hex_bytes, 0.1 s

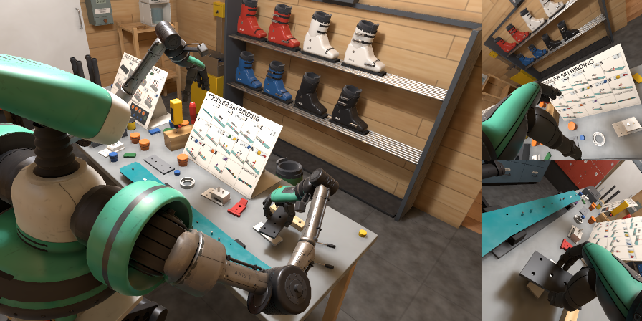R 152 727 777, -3 100 5, -84 -5 55, 47, tips 15 13 124, 24 74 126, 6 76 125, -10 42 57, -22 42 52. L -124 420 1027, 0 100 0, -47 0 -88, 96, tips 15 12 123, 21 -106 124, 4 -106 125, -13 -107 122, -28 -104 102. Base. Camera 817, 3 55 83, 100 -5 0

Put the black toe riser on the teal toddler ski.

84784E7F27FA809740AB9800800800800800800800800800800800800800800800800800800800800800000800800800800800800800800800800800800800800800800800800
